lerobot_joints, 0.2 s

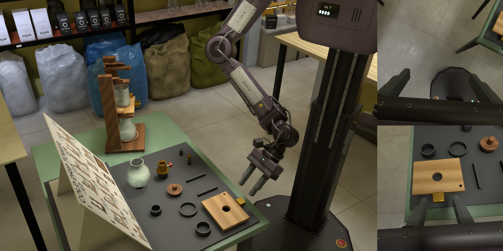R joints 34 23 -108 84 26 -74 100, 391 -84 74, 60 -23 -77, -36 -93 0, 45. L joints -55 23 -14 144 19 -67 8, 255 200 255, 34 -1 -94, 0 -100 1, 110. Torso joints 898. Base. Camera 1144 289 866, -64 -53 -56, -63 77 0
{"right_j1.pos": 34.0, "right_j2.pos": 23.5, "right_j3.pos": -108.0, "right_j4.pos": 84.1, "right_j5.pos": 26.3, "right_j6.pos": -74.3, "right_j7.pos": 100.0, "right_grip.pos": 41, "left_j1.pos": -54.7, "left_j2.pos": 23.1, "left_j3.pos": -14.1, "left_j4.pos": 144.2, "left_j5.pos": 19.0, "left_j6.pos": -67.0, "left_j7.pos": 8.1, "left_grip.pos": 100, "t1.pos": 897.7, "forward.pos": 0.0, "left.pos": 0.0, "turn_left.pos": 0.0}

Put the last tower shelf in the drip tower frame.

{"right_j1.pos": 33.4, "right_j2.pos": 22.6, "right_j3.pos": -107.3, "right_j4.pos": 82.4, "right_j5.pos": 25.7, "right_j6.pos": -73.4, "right_j7.pos": 100.0, "right_grip.pos": 41, "left_j1.pos": -54.7, "left_j2.pos": 23.0, "left_j3.pos": -14.0, "left_j4.pos": 144.2, "left_j5.pos": 19.0, "left_j6.pos": -67.0, "left_j7.pos": 8.1, "left_grip.pos": 100, "t1.pos": 897.7, "forward.pos": -0.1, "left.pos": 0.1, "turn_left.pos": 0.0}
